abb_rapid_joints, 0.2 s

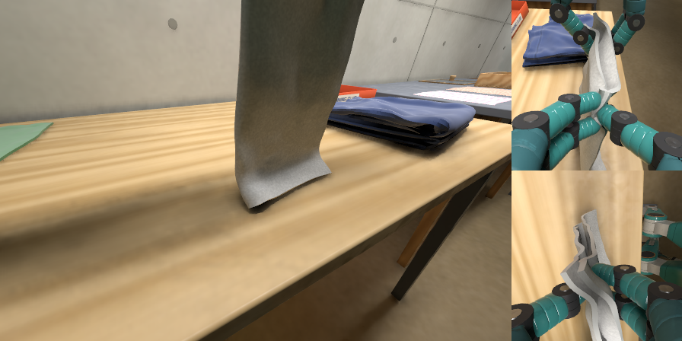R joints -1 129 49 122 -48 78 53, 359 -220 235, 0 14 -99, -100 0 0, 0, tips 0 -10 143, 12 3 145, -12 4 145. L joints 109 57 -65 129 88 -37 104, 357 -116 239, 1 -85 -53, -100 -1 0, 0, tips 0 9 146, 12 -4 147, -12 -4 146. Torso joints 400. Base. Head -25 30. Camera 180 -38 151, 78 -37 -50, -42 -91 0
T_ROB_R: MoveAbsJ [-1.5,128.7,48.6,121.7,-47.5,78.1,53.2], vmax, fine, tool0;
T_ROB_R: g_MoveTo 0.0;
T_ROB_R: Set_thumb [0.0,-10.3,143.5];
T_ROB_R: Set_index [11.5,3.2,145.1];
T_ROB_R: Set_middle [-11.5,4.0,145.1];
T_ROB_L: MoveAbsJ [109.5,56.5,-64.7,129.5,87.9,-36.5,104.3], vmax, fine, tool0;
T_ROB_L: g_MoveTo 0.0;
T_ROB_L: Set_thumb [0.0,8.6,145.5];
T_ROB_L: Set_index [11.5,-4.0,147.4];
T_ROB_L: Set_middle [-11.5,-3.8,146.2];
Set_torso [400.3];
Set_base [0.0,0.0,0.0];
Set_head [-25.1,30.0];

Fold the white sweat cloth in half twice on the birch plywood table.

T_ROB_R: MoveAbsJ [-1.5,128.7,48.6,121.6,-47.5,78.1,53.2], vmax, fine, tool0;
T_ROB_R: Set_thumb [0.0,14.6,128.3];
T_ROB_R: Set_index [11.5,-16.4,133.8];
T_ROB_R: Set_middle [-11.5,-16.2,133.7];
T_ROB_L: MoveAbsJ [109.5,56.6,-64.7,129.4,88.1,-36.6,104.1], vmax, fine, tool0;
T_ROB_L: Set_thumb [0.0,-22.4,124.6];
T_ROB_L: Set_index [11.5,23.0,131.5];
T_ROB_L: Set_middle [-11.5,19.5,132.3];
